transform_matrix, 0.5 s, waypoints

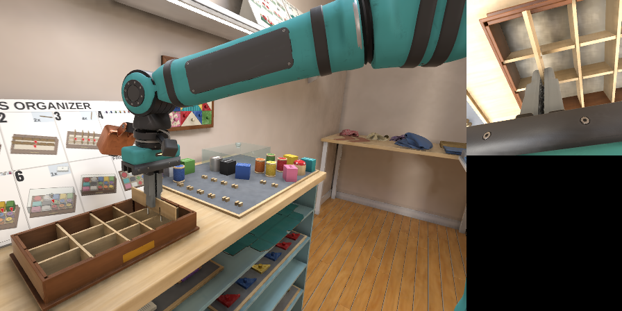R 663 -76 916, 1 -1 -100, 37 93 0, 3. Camera 365 355 1136, 27 -94 -22, -96 -28 4
matrix: -0.930 0.367 0.014 0.663 0.367 0.930 -0.006 -0.076 -0.015 0.000 -1.000 0.916; gripper: 0.003

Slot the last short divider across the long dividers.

matrix: -0.930 0.366 0.012 0.663 0.367 0.930 -0.002 -0.075 -0.012 0.003 -1.000 0.913; gripper: 0.000
